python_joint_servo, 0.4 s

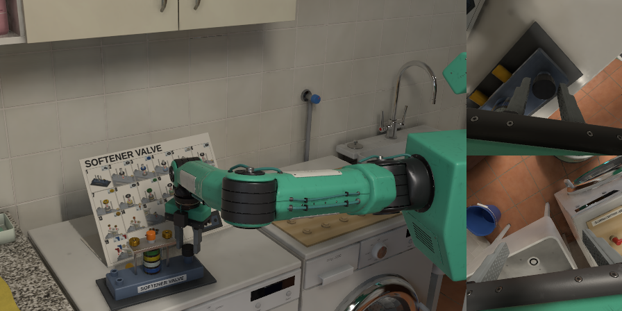R joints 81 66 -61 121 98 -110 56, 460 -332 216, 0 0 -100, 0 100 0, 110. L joints 64 117 -78 111 -83 75 -46, 287 666 91, 1 0 -100, -66 -75 0, 40. Torso joints 604. Base. Camera -1030 911 869, 90 -25 -37, -26 -97 2
right.servo_j([1.418, 1.156, -1.063, 2.120, 1.715, -1.916, 0.974])
right.gripper.move(0.110)
left.servo_j([1.118, 2.036, -1.353, 1.945, -1.450, 1.311, -0.807])
left.gripper.move(0.040)
torso.move(0.604)
base.move(0.000, 0.000, 0.000)

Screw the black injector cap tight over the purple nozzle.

left.servo_j([1.085, 2.038, -1.335, 1.944, -1.439, 1.297, 0.087])
